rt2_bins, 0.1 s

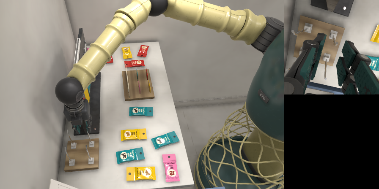R 912 -112 180, -1 -9 -100, -98 19 0, 30. Base. Camera 836 439 951, -19 -63 -75, -96 28 0

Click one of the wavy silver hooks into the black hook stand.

0 123 123 122 128 128 129 186 128 128 128
